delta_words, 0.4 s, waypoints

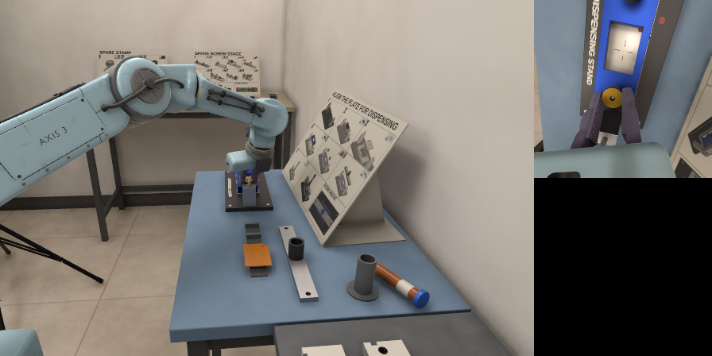R -31 376 893, -18 93 33, 87 0 49, 24. Camera 436, 1 39 92, 100 -2 0

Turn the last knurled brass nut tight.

R right 1 near 6 cw 25 close 24
